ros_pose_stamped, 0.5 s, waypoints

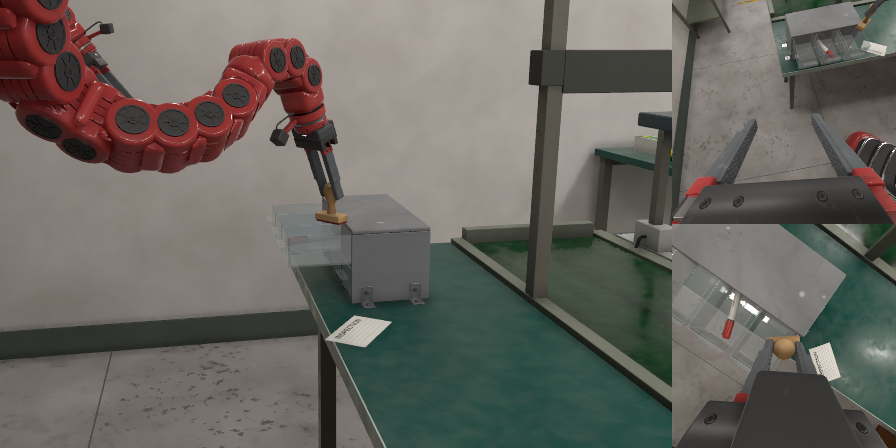R 684 -283 984, 33 -10 -94, -26 -96 1, 30. L 684 281 1127, 40 -49 -77, -78 -63 -1, 80. Camera -453 -1054 1265, 81 54 -24, 56 -83 0
right_pose: {position: {x: 0.6845, y: -0.2832, z: 0.9844}, orientation: {x: 0.976, y: -0.130, z: 0.172, w: 0.027}}
right_gripper: {position: 0.0301}
left_pose: {position: {x: 0.6841, y: 0.2806, z: 1.1265}, orientation: {x: 0.849, y: -0.407, z: 0.305, w: 0.143}}
left_gripper: {position: 0.0800}

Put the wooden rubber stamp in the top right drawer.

right_pose: {position: {x: 0.6931, y: -0.2472, z: 0.9856}, orientation: {x: 0.979, y: -0.111, z: 0.172, w: 0.020}}
right_gripper: {position: 0.0211}
